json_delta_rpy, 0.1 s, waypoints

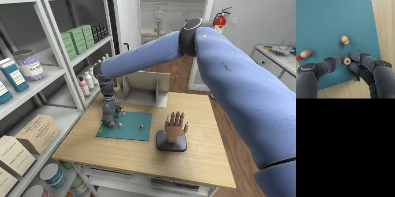R 750 202 915, -5 3 -100, -87 49 6, 21, tips 0 -23 177, 15 21 178, -15 21 178. Camera 145 -4 1569, 79 -2 -62, -3 -100 0

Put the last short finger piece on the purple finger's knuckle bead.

{"arm": {"position": {"x": 0.0, "y": 0.0, "z": 0.1}, "rotation": {"roll": -0.1, "pitch": 0.2, "yaw": 0.3}, "grip": 0.06, "thumb": {"thumb_x": 0.0, "thumb_y": 7.1, "thumb_z": 0.0}, "index": {"index_x": 0.0, "index_y": -6.3, "index_z": 0.0}, "middle": {"middle_x": 0.0, "middle_y": -6.6, "middle_z": 0.0}}}
